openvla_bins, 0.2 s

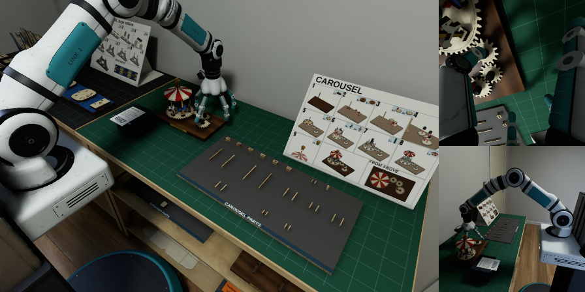R -17 -150 1077, 5 77 64, 94 17 -28, 141, tips 0 -80 146, 112 -37 129, 45 63 147, -45 62 147, -111 -36 131. Base. Camera 644, 1 -76 -65

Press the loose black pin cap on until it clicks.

129 129 129 128 128 128 203 128 129 128 128 128 128 128 128 128 128 128 128 128 128 128 128 128 128
